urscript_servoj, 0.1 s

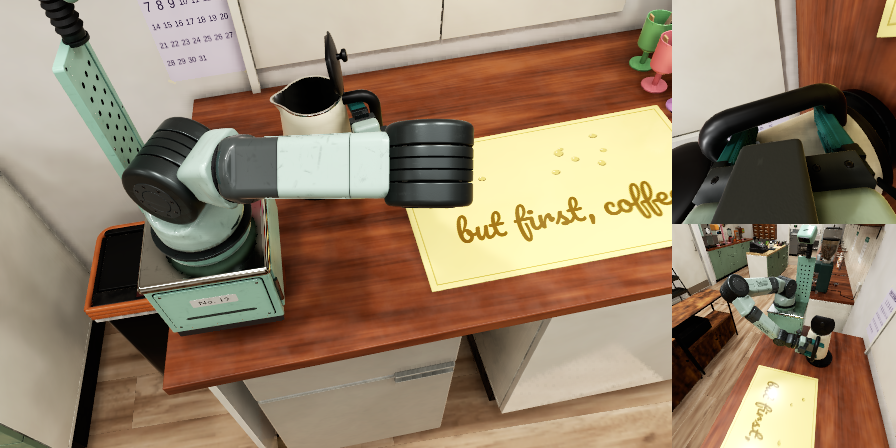R joints 28 71 42 131 85 33 -103, 289 252 1065, -9 96 -26, 7 -25 -96, 81. Camera 210 -570 1819, 0 60 -80, 99 -13 -9
servoj([0.4858, 1.2464, 0.7338, 2.2919, 1.4881, 0.5831, -1.7963])
rq_move(34)

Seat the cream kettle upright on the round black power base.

servoj([0.4188, 1.2572, 0.7462, 2.2574, 1.4601, 0.5799, -1.7275])
rq_move(16)
